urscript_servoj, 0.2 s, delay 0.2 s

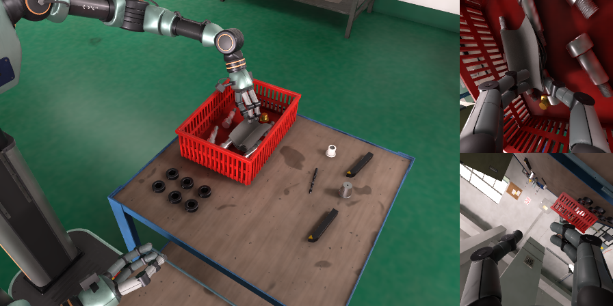R joints 31 0 58 90 -76 140, 634 -8 1108, 24 97 0, -76 19 -62, 45, tips 0 -31 146, 12 30 147, -12 31 147. L joints 2 62 79 83 -62 -43, 522 545 1022, 47 -24 -85, -76 38 -53, 23, tips 0 21 145, 12 -19 146, -12 -19 146. Torso joints 856. Camera 964 -227 1788, -38 57 -72, 83 55 0
servoj([0.5346, -0.0028, 1.0171, 1.5769, -1.3232, 2.4519]) # right
rq_move(165) # right
set_thumb([0.000, -0.031, 0.146]) # right
set_index([0.012, 0.030, 0.147]) # right
set_middle([-0.012, 0.031, 0.147]) # right
servoj([0.0300, 1.0810, 1.3773, 1.4502, -1.0756, -0.7453]) # left
rq_move(209) # left
set_thumb([0.000, 0.021, 0.145]) # left
set_index([0.012, -0.019, 0.146]) # left
set_middle([-0.012, -0.019, 0.146]) # left
set_torso([0.856])

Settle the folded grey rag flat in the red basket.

rq_move(164) # right
set_thumb([0.000, -0.032, 0.145]) # right
set_index([0.012, 0.031, 0.147]) # right
set_middle([-0.012, 0.030, 0.147]) # right
servoj([0.0341, 1.1003, 1.3931, 1.4198, -1.1273, -0.7078]) # left
rq_move(208) # left
set_index([0.012, -0.020, 0.147]) # left
set_middle([-0.012, -0.020, 0.146]) # left
